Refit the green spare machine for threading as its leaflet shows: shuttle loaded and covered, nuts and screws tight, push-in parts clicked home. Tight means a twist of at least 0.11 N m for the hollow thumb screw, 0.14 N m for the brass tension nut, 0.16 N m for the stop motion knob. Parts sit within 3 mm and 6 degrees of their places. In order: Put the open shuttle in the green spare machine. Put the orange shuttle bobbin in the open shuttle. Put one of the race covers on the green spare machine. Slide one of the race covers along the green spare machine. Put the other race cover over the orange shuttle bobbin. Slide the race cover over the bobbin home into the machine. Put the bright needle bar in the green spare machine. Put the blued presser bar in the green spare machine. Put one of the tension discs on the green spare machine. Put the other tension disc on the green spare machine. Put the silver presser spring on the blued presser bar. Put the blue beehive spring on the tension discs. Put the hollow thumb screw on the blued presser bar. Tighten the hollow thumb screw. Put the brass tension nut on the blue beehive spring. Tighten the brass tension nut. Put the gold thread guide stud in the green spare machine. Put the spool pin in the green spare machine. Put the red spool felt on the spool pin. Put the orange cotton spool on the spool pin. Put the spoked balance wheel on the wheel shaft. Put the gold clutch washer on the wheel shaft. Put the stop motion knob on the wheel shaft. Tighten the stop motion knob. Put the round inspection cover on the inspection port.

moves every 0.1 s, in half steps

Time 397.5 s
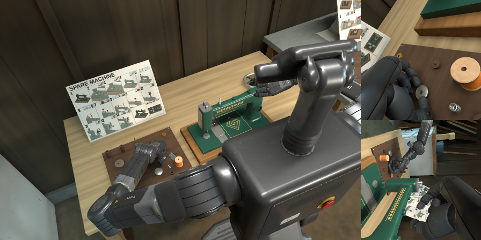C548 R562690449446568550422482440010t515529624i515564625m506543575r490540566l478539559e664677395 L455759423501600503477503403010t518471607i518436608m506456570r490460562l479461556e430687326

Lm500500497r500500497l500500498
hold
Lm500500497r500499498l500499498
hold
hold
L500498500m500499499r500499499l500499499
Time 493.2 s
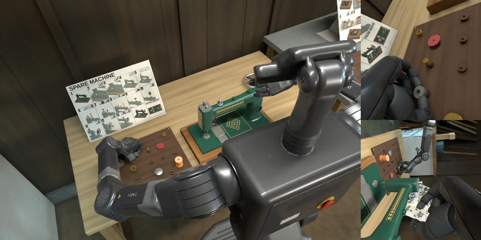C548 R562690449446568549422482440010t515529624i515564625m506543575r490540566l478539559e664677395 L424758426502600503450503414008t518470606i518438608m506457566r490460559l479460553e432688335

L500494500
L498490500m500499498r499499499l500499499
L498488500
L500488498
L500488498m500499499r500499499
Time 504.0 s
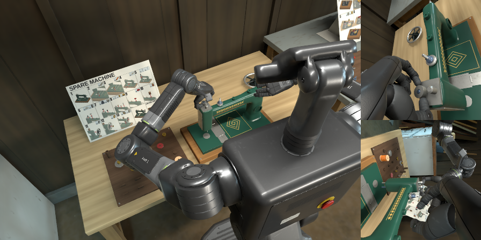C548 R562690449446568549422481440010t515529624i515564625m506543575r490540566l478539559e664677396 L505701449494600504430499428013t518474606i518435608m506455563r490458556l478458551e445676371

L500496498493500488500m500502507r500501503
L498498498493500490500m500501507r500501506l501502505
hold
Lr500501504l501501504
L500498498500500498500r500500502
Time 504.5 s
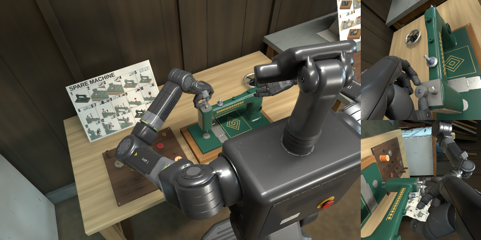C548 R562690449446568549422481440010t515529624i515564625m506543575r490540566l478539559e664677396 L505701449500600500430500428011t517472607i517434608m506457572r490460564l479461558e445676371

hold
hold
Li500504500m500499502r500500502l500500501
Li500505500
Li501505500r500500501
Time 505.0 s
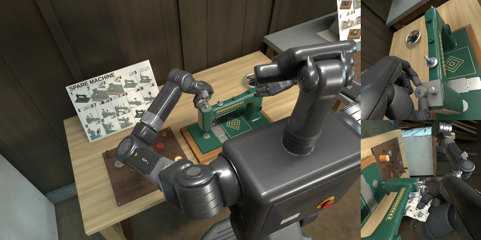C548 R562690449446568549422481440010t515529624i515564625m506543575r490540566l478539559e664677396 L506701449501600500430501428010t517472607i518436608m506456573r490460566l479461559e445676371

Li501505500m500500501
Lt500498499i500501499
Lt501495498i500503498m500500498r500500498l500500498
Lt501495498m500500497r500500497
Lt501495498i501505498m500500497r500500497l501500497
Lm500500497r500500497
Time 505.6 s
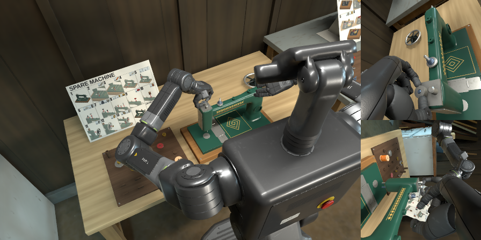C548 R562690449446568549422481440010t515529624i515564625m506543575r490540566l478539559e664677396 L505701449501600500430501428008t518470606i518438608m506456571r490460563l479461557e445676371

Lm500500497r500500497l501499498
Lm500500497r500500497l500500498
hold
Lt500496498m500500497r500500497l500500498
hold
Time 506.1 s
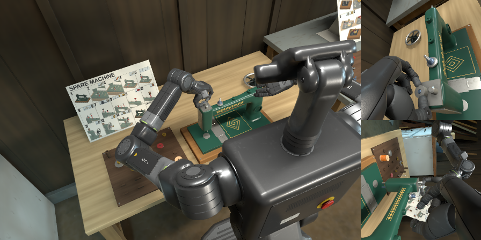C548 R562690449446568549422481440010t515529624i515564625m506543575r490540566l478539559e664677396 L505701449501600500430501428008t518470606i518438608m506456567r490460559l479461554e445676371

Lm500500497r500499497l500499498
hold
Lm500499498l500499498
hold
Lm500499498r500499499l500499499
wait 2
Lt500496499i500503499m500500501r500501501l500500501
Lt500501500i500496500m500500503r500501502l500501502
Lt500503500i500495500r500501503
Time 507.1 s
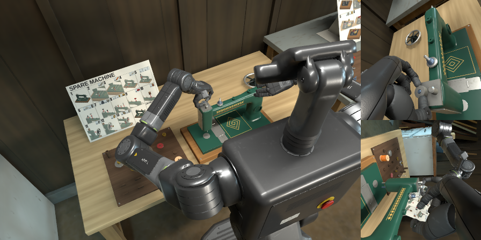C548 R562690449446568549422481440010t515529624i515564625m506543575r490540566l478539559e664677396 L505701449501600500430501428009t518470607i518437608m506455564r490459557l478459552e445676371

Lt501502500m500500503l501501502
Li499498500m500500503r500500502
Lt502500500r500500502l501500502
Li500501500
Lt501498499i500503500m500500501r500500502
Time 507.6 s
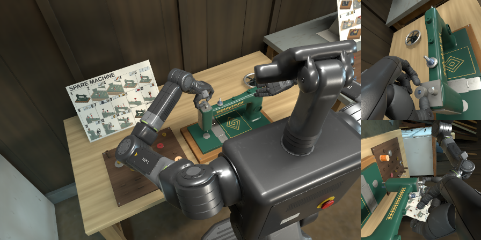C548 R562690449446568549422481440010t515529624i515564625m506543575r490540566l478539559e664677396 L506701449501600500430501428013t519473607i517433608m506455568r491459561l479460555e445676371

Lt500495499i501507499l500500501
Lt500492498i502509498m500500501
Lt498492498i501508498
Lm500500501
Lt497493498i501506498
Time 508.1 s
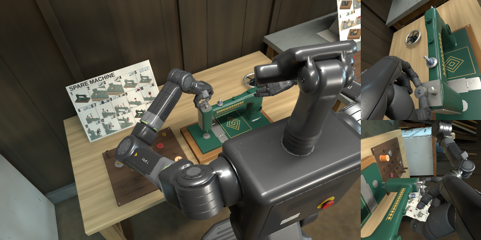C548 R562690449446568549422481440010t515529624i515564625m506543575r490540566l478539559e664677396 L506701449501600500430501428008t518470607i518438608m506455569r491459562l479460556e445676371

Lt496493497i503506497r500500501
Lt495492497i504507497m500500501
Lt495491497i504507497l500500501
Lt496491497i503507497
Lt497490497i502508497
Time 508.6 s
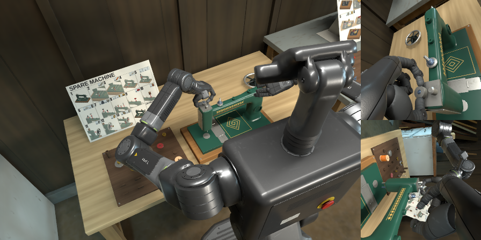C548 R562690449446568549422481440010t515529624i515564625m506543575r490540566l478539559e664677396 L506701449501600500430501428006t510469607i524440608m506455570r491459563l479460556e445676371

Li502508497
Lt497497499i503501500
Lt496500499i503498500
Lt497502499i503496500
Lt500503500i500495500
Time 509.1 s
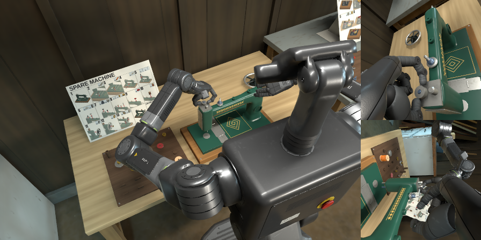C548 R562690449446568549422481440010t515529624i515564625m506543575r490540566l478539559e664677396 L506701449501600500430501428006t505468606i530439608m506455570r491459563l479460557e445676371

Lt506504500i495494500
Lt512503500i490495500
Lt513503500i489497500
Lt509500500i493500500
Lt504496499i497505499
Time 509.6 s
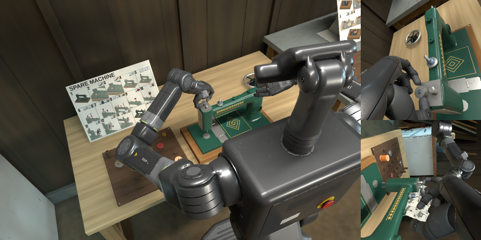C548 R562690449446568549422481440010t515529624i515564625m506543575r490540566l478539559e664677396 L506701449501600500430501428013t519472606i518434608m506455570r491459563l479460557e445676371

Lt501493498i500509498
Lt500492498i501509498
Lt498493498
hold
Lt497493498i503506498
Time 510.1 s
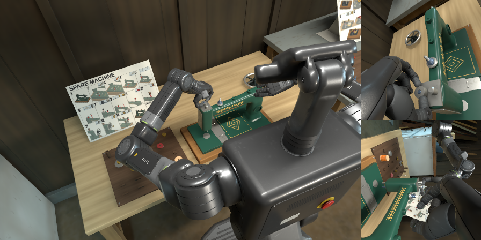C548 R562690449446568549422481440010t515529624i515564625m506543575r490540566l478539559e664677396 L506701449501600500430501428008t518470607i518438608m506455570r491459563l479460557e445676371

Lt496492498
Lt495492497i504507497
Lt496491497i504507497
Lt496490497i503508497
Li502508498
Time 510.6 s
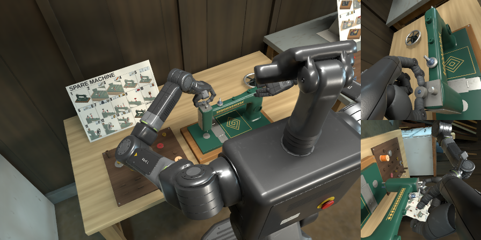C548 R562690449446568549422481440010t515529624i515564625m506543575r490540566l478539559e664677396 L506701449501600500430501428005t509468607i526441608m506455570r491459563l479460557e445676371

hold
Lt497499499i503499500
Lt496502499i503496500
Lt498502500i502495500
Lt503503500i497494500
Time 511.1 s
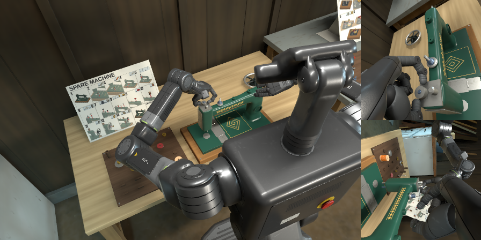C548 R562691449446568549422481440010t515529624i515564625m506543575r490540566l478539559e664677396 L506701449501600500430501428007t505469606i530438608m506455570r491459563l479460557e445676371

Lt510503500i492495500
Lt513503500i488496500
Lt511501500i491499500
Lt506498499i495503499
Lt502495499i500507499
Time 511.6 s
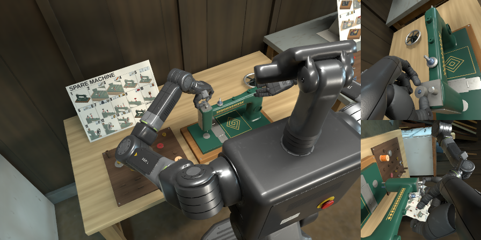C548 R562690449446568549422481440010t515529624i515564625m506543575r490540566l478539559e664677396 L505701449501600500430501428012t519472607i518434608m506455570r491459563l479460557e445676371

Lt500492498i501509498
Lt499493498
Lt498493498i501506498
Lt498493498i502506498
Lt497493498i503506498
Lt496492497i504507497
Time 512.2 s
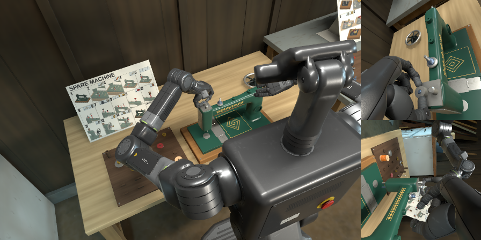C548 R562690449446568549422481440010t515529624i515564625m506543575r490540566l478539559e664677396 L505701449501600500430501428008t515470607i520438608m506455570r491459563l479460557e445676371

Lt496491497i504507497
Lt496491497i503508497
Lt498490497i502508497
Lt499490497
Lt498498500i503501500
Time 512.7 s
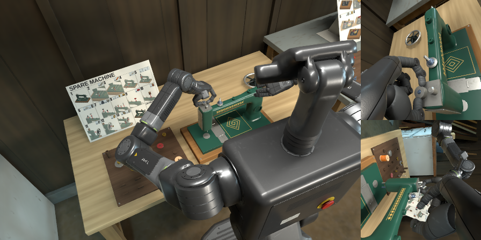C548 R562690449446568549422481440010t515529624i515564625m506543575r490540566l478539559e664677396 L506701449501600500430501428004t507467607i527441608m506455570r491459563l479460557e445676371

Lt496501499i503497500
Li503496500
Lt501502499i500495500
Lt508503500i494495500
Lt513504500i489495500
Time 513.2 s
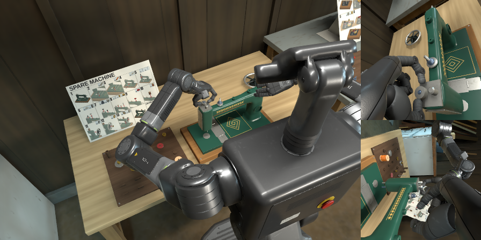C548 R562691449446568549422481440010t515529624i515564625m506543575r490540566l478539559e664677396 L506701449501600500430501428010t509471606i526435608m506455570r491459563l479460557e445676371

Lt512503500i489497500
Lt508500500i494501500
Lt503496499i498506499
Lt501492498i501509498
Lt499492498i501508498
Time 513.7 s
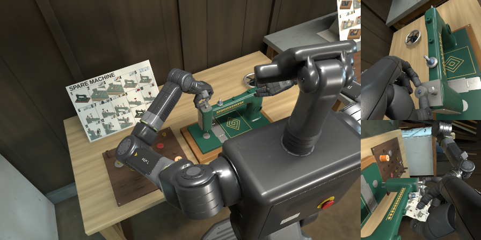C548 R562690449446568549422481440010t515529624i515564625m506543575r490540566l478539559e664677396 L506701449501600500430500428009t519471606i518438607m506455570r491459563l479460557e445676371

Lt498493498i501506498
Lt497493498
Lt497493498i503506498
Lt496492498i504507498
Lt496492497i505507497
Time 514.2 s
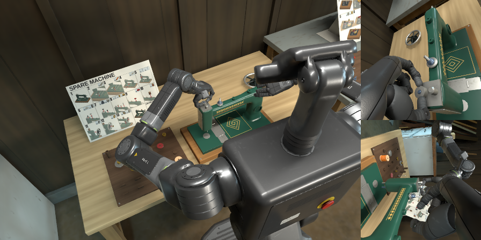C548 R562690449446568549422481440010t515529624i515564625m506543575r490540566l478539559e664677396 L506701449501600500430501428008t515470607i522439608m506455570r491459563l479460557e445676371

Lt496491497i503507497
Lt497490497i502508497
Lt498490497
Lt497497500i503502500
Lt496500500i503499500
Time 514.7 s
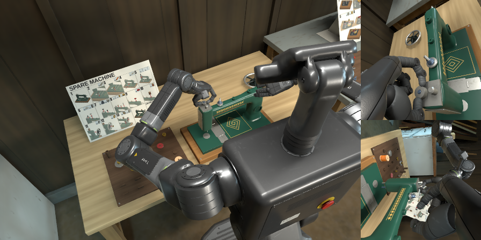C548 R562690449446568549422481440010t515529624i515564625m506543575r490540566l478539559e664677396 L506701449501600500430501428004t507468607i528442608m506455570r491459563l479460557e445676371

Lt496502499i503496500
Lt499502499
Lt505503500i496495500
Lt511503500i491495500
Lt513503500i488496500
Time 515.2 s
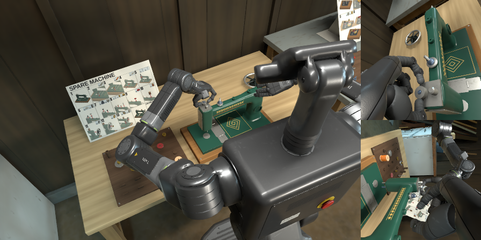C548 R562691449446568549422481440010t515529624i515564625m506543575r490540566l478539559e664677396 L506701449501600500430501428011t512471607i524434608m506455570r491459563l479460557e445676371

Lt510501500i492499500
Lt505497499i496504499
Lt501494498i500508498
Lt500492498i501509498
Lt499493498
Lt498493498
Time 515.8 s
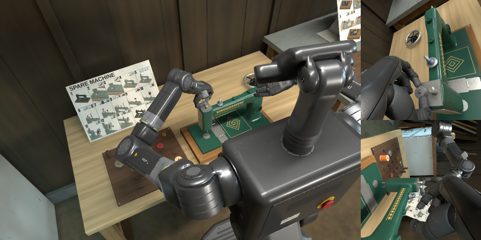C548 R562690449446568549422481440010t515529624i515564625m506543575r490540566l478539559e664677396 L506701449501600500430501428009t518470607i518438608m506455570r491459563l479460557e445676371

Lt497493498i502506498
Lt496492497i503506497
Lt496492497i504507497
Lt496491497i504507497
Lt497491497i504508497
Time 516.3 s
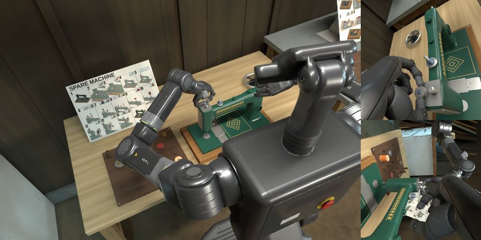C548 R562690449446568549422481440010t515529624i515564625m506543575r490540566l478539559e664677396 L506701449501600500430501428007t511469607i524439608m506455570r491459563l479460557e445676371

Lt498490498
Li500507498
Lt497498499i503500500
Lt496501499i504497500
Lt497502499i503496500
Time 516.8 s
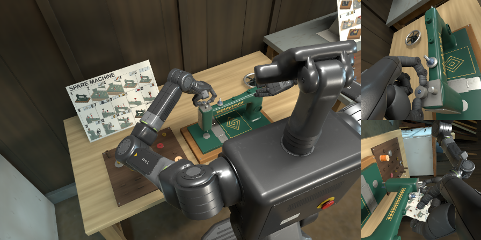C548 R562690449446568549422481440010t515529624i515564625m506543575r490540566l478539559e664677396 L506701449501600500430501428005t506468607i529441608m506455570r491459563l479460557e445676371

Lt502503500i499495500
Lt508504500i492495500
Lt513503500i488495500
Lt512502500i490498500
Lt507498499i495502499
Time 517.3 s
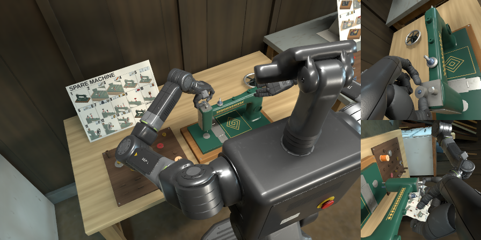C548 R562690449446568549422481440010t515529624i515564625m506543575r490540566l478539559e664677396 L506701449501600500430501428013t518473607i518433608m506455570r491459563l479460557e445676371

Lt502495499i499507499
Lt500492498i501509498
Lt499493498i501508498
Lt498493498
Li502506498
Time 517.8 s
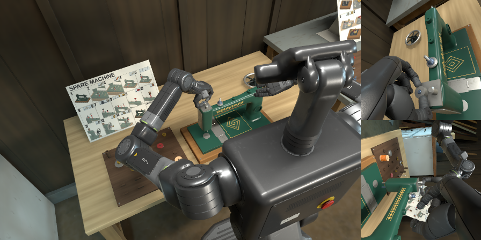C548 R562690449446568549422481440010t515529624i515564625m506543575r490540566l478539559e664677396 L506701449501600500430501428008t518470607i518438608m506455570r491459563l479460557e445676371

Lt497493498i503506498
L498500498t496492497i504507497
Lt496492497i504507497
Lt496491497i503508497
Lt497490497i502508497
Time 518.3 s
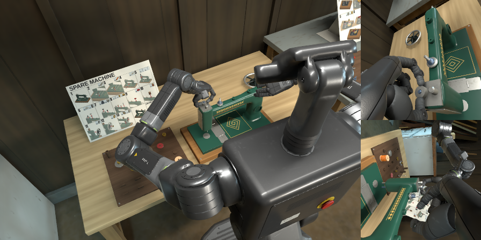C548 R562690449446568549422481440010t515529624i515564625m506543575r490540566l478539559e664677396 L505701449501600500430501428006t511469607i525440608m506455570r491459563l479460557e445676371

L500500498t498490498
Lt497497499i502501500
Lt496500499i503498500
Lt496502499i503497500
Lt500502499i501496500
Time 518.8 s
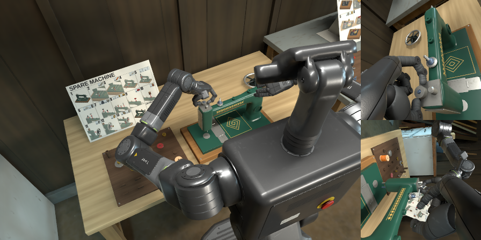C548 R562690449446568549422481440010t515529624i515564625m506543575r490540566l478539559e664677396 L506701449501600500430501428006t504468606i530439608m506455570r491459563l479460557e445676371

Lt507503500i495495500
Lt512504500i489495500
Lt513503500i489496500
Lt509500500i493500500
Lt504496499i497505499
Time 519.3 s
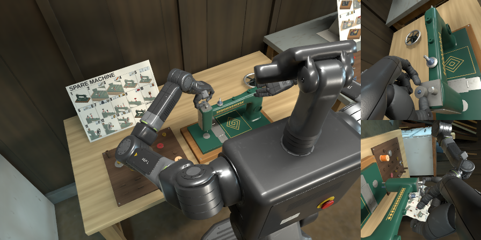C548 R562690449446568549422481440010t515529624i515564625m506543575r490540566l478539559e664677396 L506701449501600500430501428012t519472606i518434608m506455570r491459563l479460557e445676371

Lt501493499i500509499
Lt500492498i501509498
Lt498493498
Li502506498
Lt497493498
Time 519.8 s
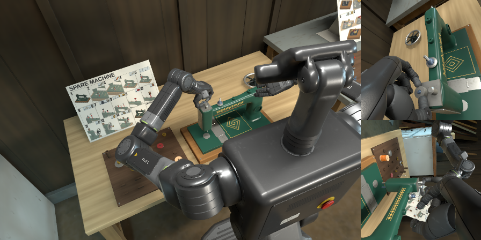C548 R562690449446568549422481440010t515529624i515564625m506543575r490540566l478539559e664677396 L506701449501600500430501428008t518470607i519438608m506455570r491459563l479460557e445676371

Lt496492498i503506498
Lt496492497i504507497
Lt496491497i504507497
Lt497490497i503508497
Lt498490497
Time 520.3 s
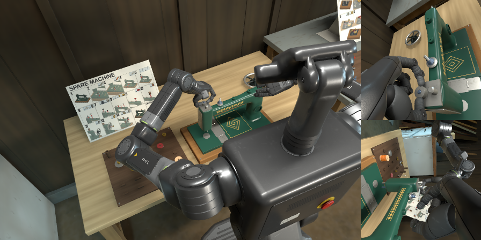C548 R562690449446568549422481440010t515529624i515564625m506543575r490540566l478539559e664677396 L506701449501600500430501428005t510469607i526440608m506455570r491459563l479460557e445676371

Li500507497
Lt496499499i503499500
Lt496501499i504497500
Lt498502499i503496500
Lt504503500i498495500
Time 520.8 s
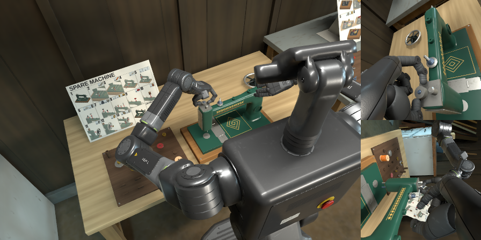C548 R562690449446568549422481440010t515529624i515564625m506543575r490540566l478539559e664677396 L506701449501600500430501428006t505468606i530439608m506455570r491459563l479460557e445676371

Lt509504500i491495500
Lt513503500i488495500
Lt511501500i491498500
Lt506498500i495503500
Lt502495499i499507499
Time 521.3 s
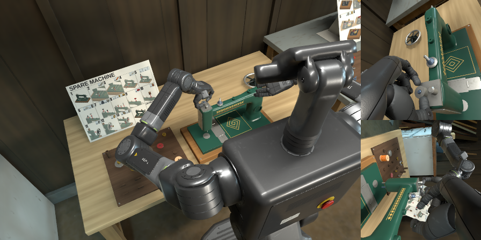C548 R562690449446568549422481440010t515529624i515564625m506543575r490540566l478539559e664677396 L506701449501600500430501428011t519472606i518435608m506455570r491459563l479460557e445676371

Lt500492498i501509498
Lt498493498i501507498
Lt498493498i501506498
Lt497493498i502506498
Lt497493498i503506498
Lt496492497i504507497
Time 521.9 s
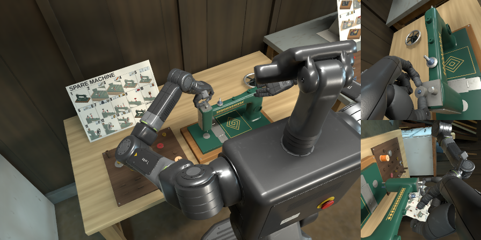C548 R562690449446568549422481440010t515529624i515564625m506543575r490540566l478539559e664677396 L506701449501600500430501428008t515470607i520438608m506455570r491459563l479460557e445676371

Lt496491497i504507497
Lt496491497i503508497
Lt497490497i502508497
hold
Lt497498500i503501500
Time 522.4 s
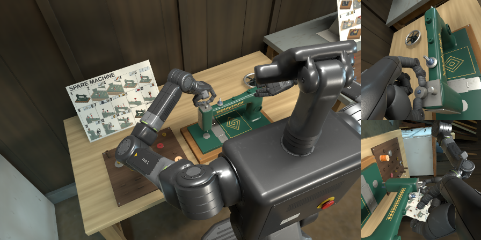C548 R562690449446568549422481440010t515529624i515564625m506543575r490540566l478539559e664677396 L506701449501600500430501428004t507467607i527442608m506455570r491459563l479460557e445676371

Lt497501500i504497500
Li503496500
Lt501503499i499495500
Lt507503499i493495500
Lt512504500i489495500
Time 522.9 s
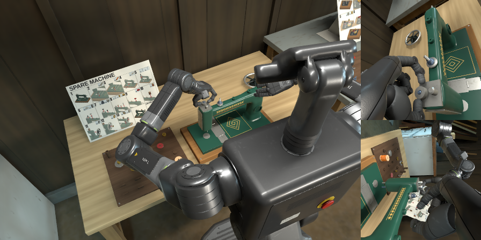C548 R562691449446568549422481440010t515529624i515564625m506543575r490540566l478539559e664677396 L506701449501600500430501428010t509471606i525435608m506455570r491459563l479460557e445676371

Lt513502500i490497500
Lt508499500i494501500
Lt503496499i498506499
Lt501492498i501509498
Lt499492498i502508498
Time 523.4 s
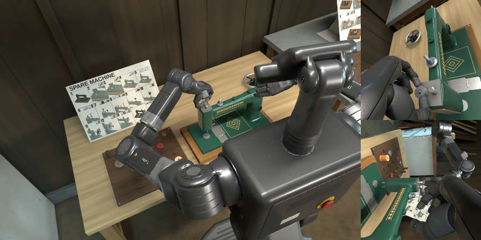C548 R562690449446568549422481440010t515529624i515564625m506543575r490540566l478539559e664677396 L506701449501600500430501428009t519471606i518438607m506455570r491459563l479460557e445676371

Li501506498
Lt497493498i501506498
Lt497493498i502506498
Lt496493497i504507497
Lt496492497i504507497
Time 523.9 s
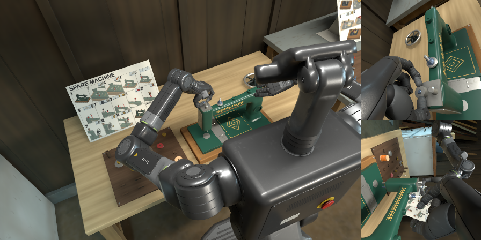C548 R562690449446568549422481440010t515529624i515564625m506543575r490540566l478539559e664677396 L506701449501600500430501428008t515470607i521438608m506455570r491459563l479460557e445676371

Lt496491497i504508497
Lt497490497
Lt498490497i501508497
Lt497497500i502502500
Lt497500500i503499500
